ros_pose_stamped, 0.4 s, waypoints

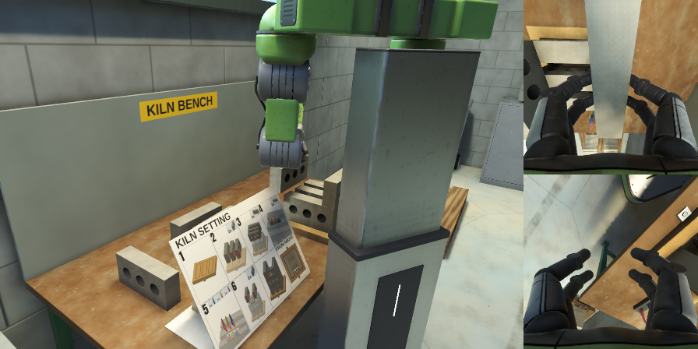R 274 -412 124, 0 0 -100, 31 95 0, 57, tips 19 -36 146, 18 37 146, -18 36 147, -18 -37 146. L 478 -52 245, 1 0 -100, 86 52 1, 43, tips 18 29 145, 18 -30 146, -18 -30 146, -18 29 146. Base. Camera -663 587 681, 85 -39 -35, -40 -91 3
right_pose: {position: {x: 0.2742, y: -0.4118, z: 0.1244}, orientation: {x: 0.159, y: 0.987, z: 0.001, w: 0.002}}
right_gripper: {position: 0.0566}
right_thumb: {thumb_x: 0.0187, thumb_y: -0.0361, thumb_z: 0.1461}
right_index: {index_x: 0.0184, index_y: 0.0365, index_z: 0.1464}
right_middle: {middle_x: -0.0184, middle_y: 0.0361, middle_z: 0.1467}
right_ring: {ring_x: -0.0184, ring_y: -0.0366, ring_z: 0.1463}
left_pose: {position: {x: 0.4780, y: -0.0518, z: 0.2448}, orientation: {x: 0.491, y: 0.871, z: 0.004, w: 0.004}}
left_gripper: {position: 0.0430}
left_thumb: {thumb_x: 0.0185, thumb_y: 0.0291, thumb_z: 0.1455}
left_index: {index_x: 0.0184, index_y: -0.0299, index_z: 0.1460}
left_middle: {middle_x: -0.0184, middle_y: -0.0298, middle_z: 0.1457}
left_ring: {ring_x: -0.0184, ring_y: 0.0292, ring_z: 0.1457}
base: {forward: 0.0000, left: 0.0000, turn_left: 0.000}

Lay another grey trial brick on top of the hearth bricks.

right_pose: {position: {x: 0.2735, y: -0.4119, z: 0.1245}, orientation: {x: 0.159, y: 0.987, z: 0.000, w: 0.002}}
right_index: {index_x: 0.0184, index_y: 0.0368, index_z: 0.1464}
right_middle: {middle_x: -0.0184, middle_y: 0.0364, middle_z: 0.1467}
right_ring: {ring_x: -0.0184, ring_y: -0.0373, ring_z: 0.1463}
left_pose: {position: {x: 0.4159, y: -0.1209, z: 0.2491}, orientation: {x: 0.491, y: 0.871, z: 0.001, w: 0.001}}
left_gripper: {position: 0.0280}
left_thumb: {thumb_x: 0.0184, thumb_y: -0.0041, thumb_z: 0.1305}
left_index: {index_x: 0.0184, index_y: 0.0171, index_z: 0.1217}
left_middle: {middle_x: -0.0184, middle_y: 0.0171, middle_z: 0.1214}
left_ring: {ring_x: -0.0184, ring_y: -0.0171, ring_z: 0.1214}
base: {forward: 0.0000, left: 0.0001, turn_left: 0.000}
